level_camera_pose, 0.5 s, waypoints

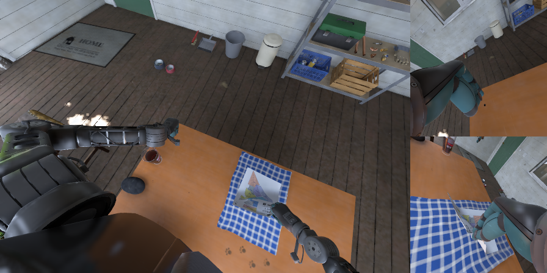R 316 775 -85, 0 100 0, -46 0 89, 0, tips 14 35 126, 20 45 124, 4 46 125, -13 47 121. L -153 716 303, -1 100 0, -22 -1 -98, 0, tips 21 -44 80, 18 -48 125, 6 -44 74, -10 -40 66. Base. Camera 925, 0 93 36, 100 0 0
R579694229500600500454500589000t500500500i500500500m500500500r500500500 L462679326499600500478499402000t500500500i500500500m500500500r500500500 B500500500

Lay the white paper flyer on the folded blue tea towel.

R583713215501600500449501586000t503527490i499492496m500495497 Li499500500m500501501r500500501 B500499500
